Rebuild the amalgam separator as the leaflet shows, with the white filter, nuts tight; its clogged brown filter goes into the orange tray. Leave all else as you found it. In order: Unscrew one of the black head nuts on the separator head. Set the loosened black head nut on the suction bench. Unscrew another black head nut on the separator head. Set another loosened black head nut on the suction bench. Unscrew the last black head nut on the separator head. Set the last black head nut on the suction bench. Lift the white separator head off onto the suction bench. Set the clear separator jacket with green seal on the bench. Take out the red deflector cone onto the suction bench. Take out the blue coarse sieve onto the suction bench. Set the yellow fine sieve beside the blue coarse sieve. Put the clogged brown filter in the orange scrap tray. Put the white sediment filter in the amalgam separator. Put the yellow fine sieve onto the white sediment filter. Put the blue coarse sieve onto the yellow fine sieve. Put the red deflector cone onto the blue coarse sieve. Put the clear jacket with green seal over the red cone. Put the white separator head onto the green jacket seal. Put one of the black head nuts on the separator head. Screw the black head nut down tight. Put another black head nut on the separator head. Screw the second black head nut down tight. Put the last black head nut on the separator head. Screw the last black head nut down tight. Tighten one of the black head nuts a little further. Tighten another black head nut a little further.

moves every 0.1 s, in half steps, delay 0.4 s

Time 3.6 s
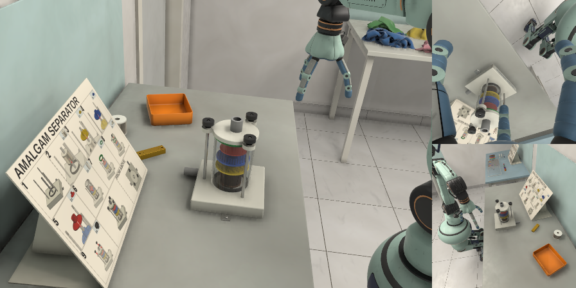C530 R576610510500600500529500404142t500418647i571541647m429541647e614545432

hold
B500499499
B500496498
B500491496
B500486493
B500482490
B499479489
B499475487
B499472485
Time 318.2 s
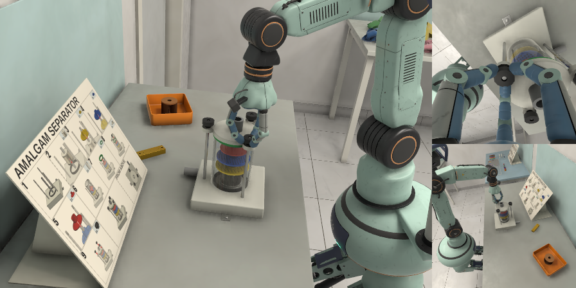C530 R529623460500600500454500589021t500483645i517508645m484511645e608543493

Rt500513494i483494491m515488491
Rt500499500i501500500m500500501
R502494501500500500500t500497500i502501500m498501500
R500466503500492500500t500496500i504502500m497502500
R500438506500478500500t500490500i508506500m491504500
R503446518500446500500t500490500i508507500
R504470530500412500500i505505501
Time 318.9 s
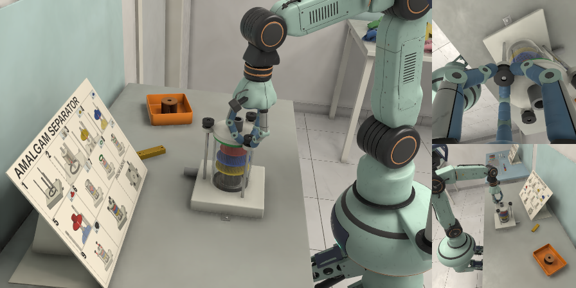C530 R529622460500600500453500588024t500481646i518508646m482512646e608543492

R504490532500398500500t500497500
R503498534500396500500
R504500535500394500500
R504500535501394498500
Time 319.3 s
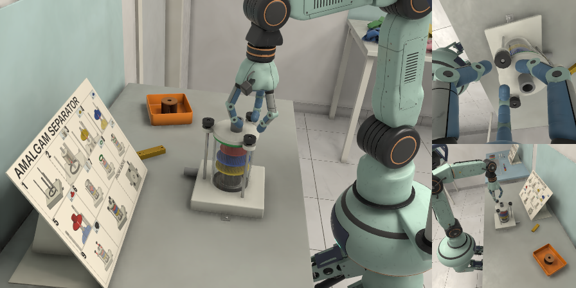C530 R530612463500600500428500570042t500471646i526514646m475515646e610543493

R504500535503394500500
R503500534502396501500
R505500534500396500500
R505502534500394500500
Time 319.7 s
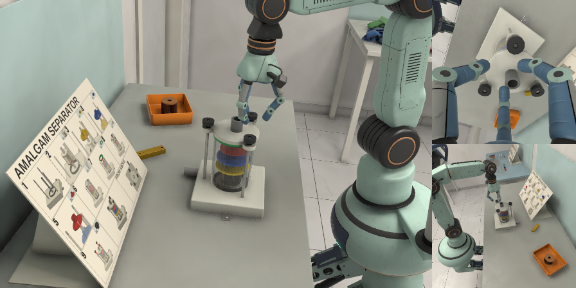C530 R531612470500600499400500497046t500469646i526515647m473516646e614543494

R503502534500394500500
R503500534503394500500
R504500532503396500500
R504504532500398500500i501501500
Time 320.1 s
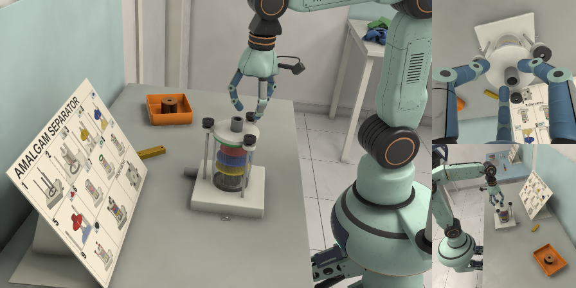C530 R532612478500600500432500426046t500469646i526515647m473516646e617542494

R504520532500404500500
R503538527502418501500t500503501i498499500m503498500
R501544514502452501500t500503499i494496498m505497498
R500540503500484500500t500503500i496497500m504498500
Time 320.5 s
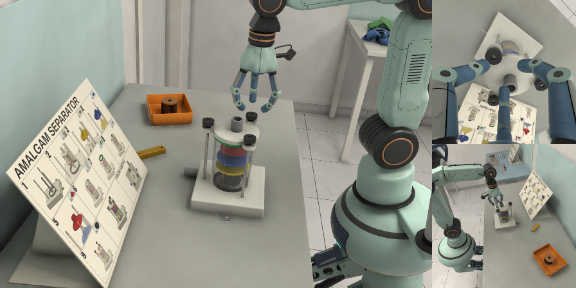C530 R532612485500600500506500400046t500469646i526515647m473516646e618542493

R500524500t500505500i496498500m503498500
Rt500503501i497499501m502499501
R500500500502500501500t500504500i496498500m503498500
R500498500t500505500i496497500m504498500
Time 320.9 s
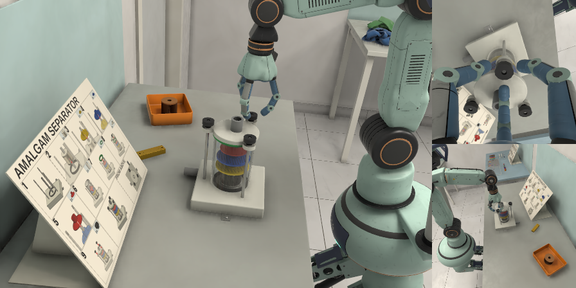C530 R533620490500600500552500414040t500472646i524514646m476514646e619542492

Rt500505500i496497500m504498500
Rt500504500i496497500m503498500
Rt500505500i498499500m499500500
Rt500503499i495498498m504497498
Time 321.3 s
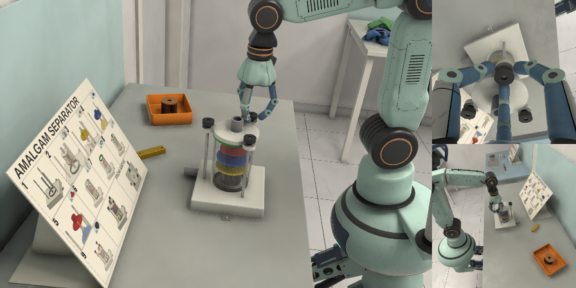C530 R533622490500600500552500415032t500476646i520512647m479512646e618542492

R500500500500508500500t500510495i486492492m514492493
R500502500500548500500t500521488i473484482m527484483
R500500500500588500500t500524486i469482478m531482479
R500500500500606500500t500524486i468483477m530482479
R500500500500610500500t500526485i466482474m531482477
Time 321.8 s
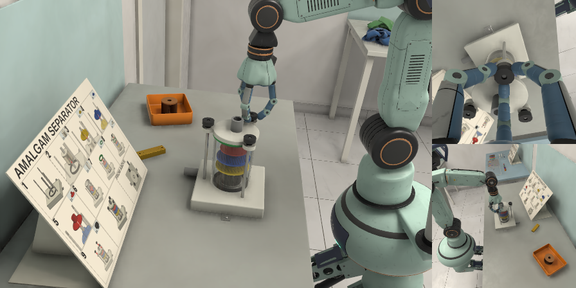C530 R533621490500600500552500415026t500480647i518510647m480512647e618542492

R500498500500612500500t500529482i462481469m533480473
R500500500500612500500t500531479i459479464m536478468
R500500500500608500500t500532478i459479463
R500498500500608500500m536478468
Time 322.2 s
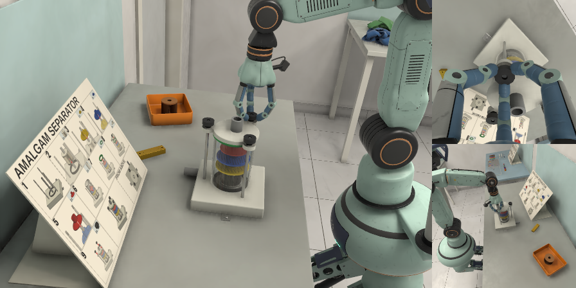C530 R533622490500600500500500400022t500482646i518508646m484510645e618542492

R498498499500594500500i458479463
R498498499499582502500
R500498500499574502500
R498498499500574500500
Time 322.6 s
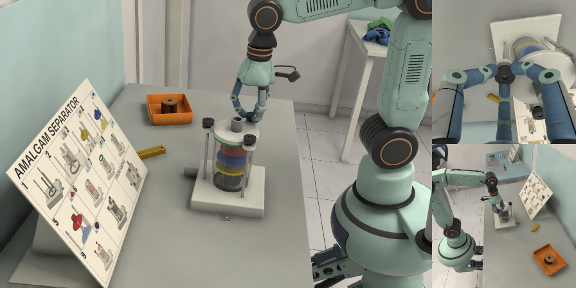C530 R533622490500600500425501434021t500482645i518508646m484510645e618542492

R498498499501574498500
R497500500500574500500
R497500500502572501500
R497498500502572501500
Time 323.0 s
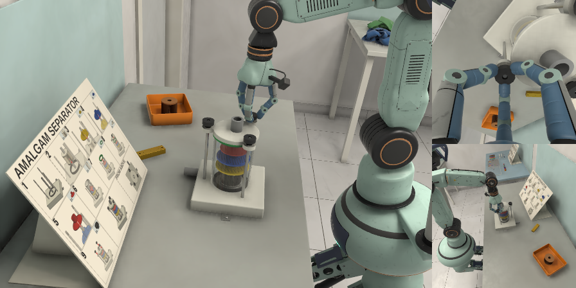C530 R533622490500600499400500492021t500482645i518508646m485510645e618542492

R497500500500574500500
R497500500500570500500i457481463
R497500500500552500500
R496500502500536500500i457482463m534477469
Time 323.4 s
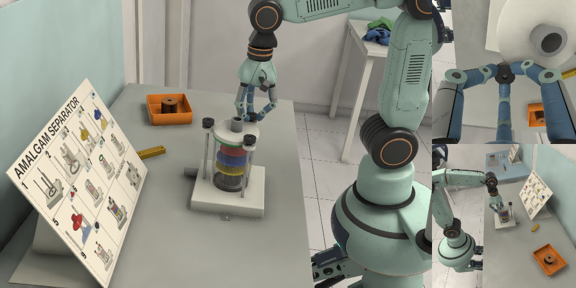C530 R533622490500600500411500547021t500482645i518508646m485510645e618542492

R499500502500494500500
R499500502i455485462m532473469
Rt501531479i456485463
hold
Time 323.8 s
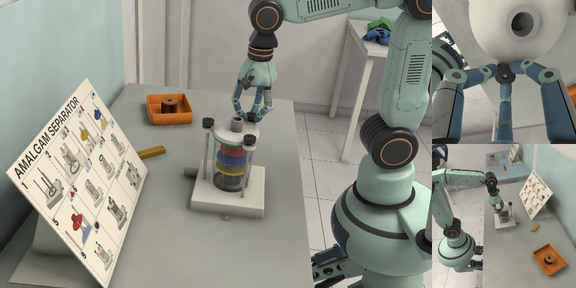C530 R533622490500600500443500582021t500482645i519506646m487512645e618542492

hold
Rt501525485i465484474m526479478
Rt500509496i486495494m510492495
Rt500499500i501500500m499500500
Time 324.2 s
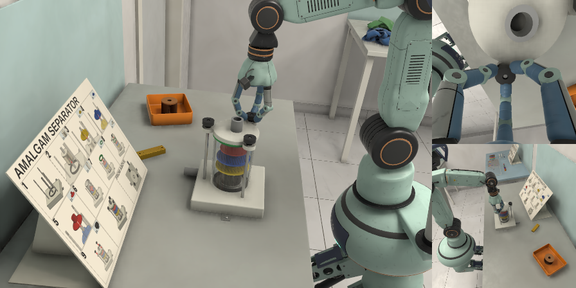C530 R533622490500600499441500581021t500482645i519507646m486512645e618542492

R500496500500498500500t500497500i502502500m497502500
R496468499500488500500t500496500i503503500m496502500
R491442495503474500500t500490500i507507500m490504500
R484452491503442500500t500490500i506507500m490503501
R474476488500412500500t500493501i504506500m492502501
R468492488498398499500i501503500m496500501
R468498488500396500500
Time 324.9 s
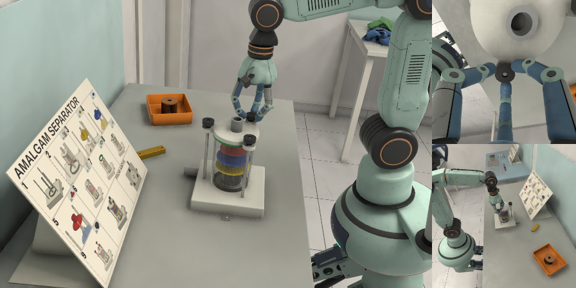C530 R533619490500600500438500579028t500478646i522508646m483513645e619542492

R468500485500396500500
R469502487500398500500
R468502488500396500500
R469500487500396500500
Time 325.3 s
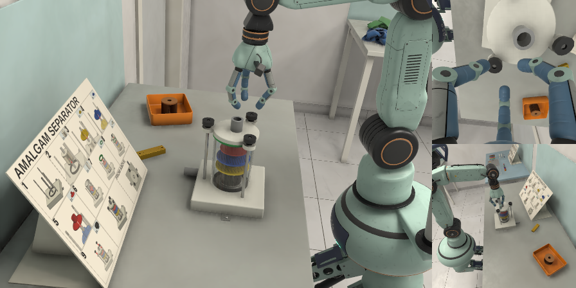C530 R528612488500600500405500531045t500469646i527515646m474516646e614542492

R469500487500396500500
R469500487500396500500
R469500487500396500500
R469500487499396502500
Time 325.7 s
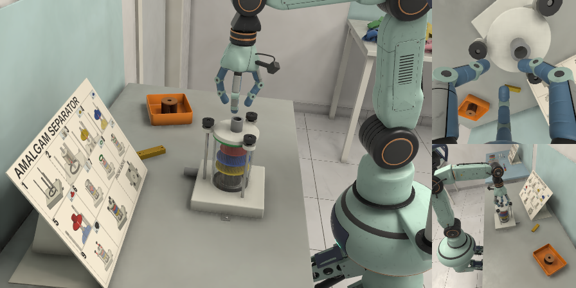C530 R521612485500600500411500454046t500469647i527515646m473515647e607544492

R469502487499396502500
R469506487500398500500
R471522488500406500500
R477538490499422502500t500501500
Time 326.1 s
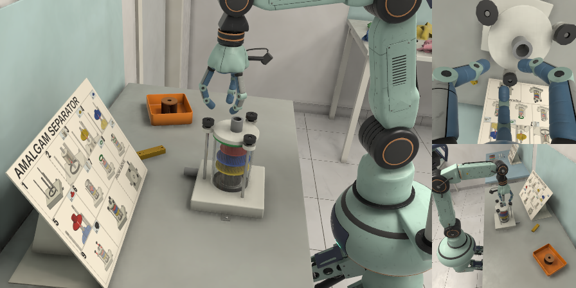C530 R514612482500600500470500405046t500469647i527515646m473515647e600545491

R487544494499452502500t500505498i494497498m506497498
R496538499t500505500i496498500m504498500
R500524500502498501500t500505500m504498500
Ri498499501m502498501
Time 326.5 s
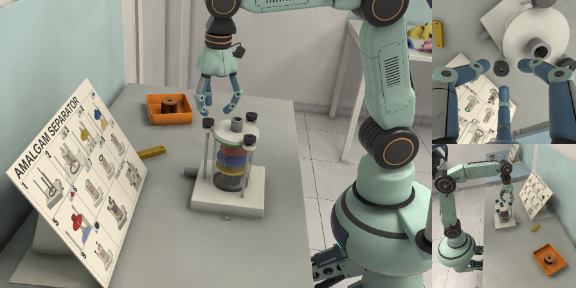C530 R507614479501600500544500410046t500469647i527515646m473515647e593547490

Rt500504500i497498500m503498500
Rt500505500i496498500m504498500
Ri496498500m504498500
Rt500504500i496498500m504498500
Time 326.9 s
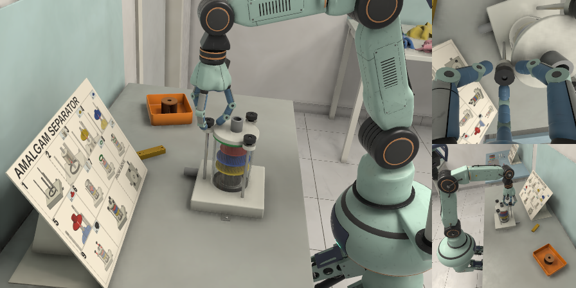C530 R505622478500600500562500422037t500474646i523513646m477513646e591548490

Rt500504500i496498500m504498500
Rt500505500i501500500m499500500
R500500500500508500500t500507497i491495496m509494496
R500500500500546500500t500518490i476486485m524486485
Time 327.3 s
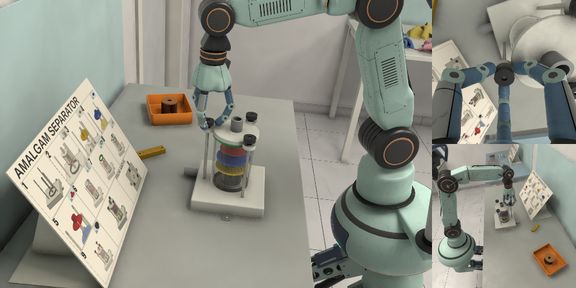C530 R505622478500600500562500422028t500479646i520511646m480511646e591548490

R501500498500588500500t500529481i464479471m537478470
R501500498500606500500t500532477i460478464m540476463
R500498500500610500500i461479465m539476464
R498498499500612500500t500531478i461481466
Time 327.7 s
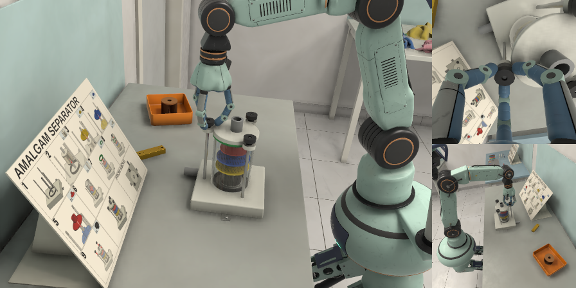C530 R505622478500600500556500417025t500482647i518510646m482511647e591548490

R498498499499612502500
R498498499499610502500i460482466
R498498499500608500500
R498498499500596500500
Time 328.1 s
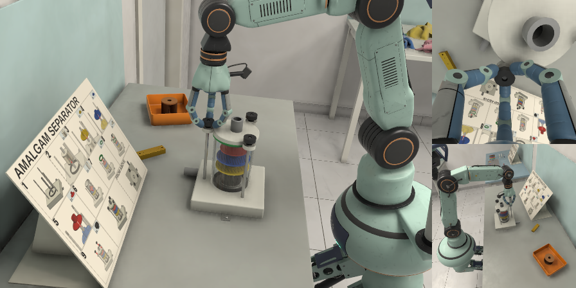C530 R506622478500600500481500402021t500483645i518507645m484512646e591548490

R497498500500580500500i460483466m537474465
R497498500500574500500
R497498500500572500500
R499498502500572500500
